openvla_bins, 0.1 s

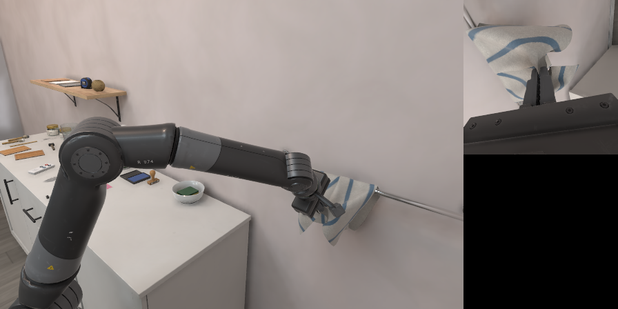R 247 143 789, 48 47 74, -50 84 -21, 2. Camera 721, 3 -93 -36

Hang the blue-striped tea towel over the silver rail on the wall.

133 140 139 124 124 130 10
